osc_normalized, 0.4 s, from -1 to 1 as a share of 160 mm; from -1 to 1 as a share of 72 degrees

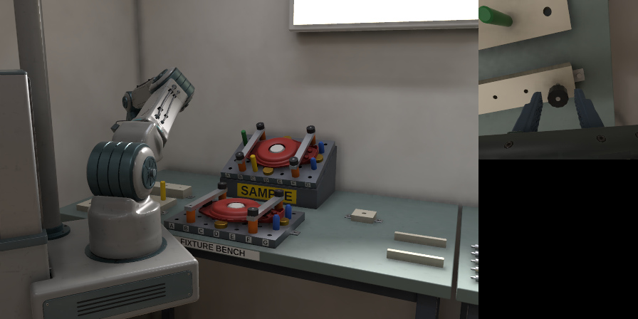R 255 640 82, 0 1 -100, -52 86 0, 42. Base. Camera -140 -925 455, 44 87 -22, 90 -45 0

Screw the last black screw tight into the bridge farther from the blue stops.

[-0.001, 0.003, -0.035, -0.001, 0.000, 0.000, 0.96, 0.000, 0.000, 0.000]
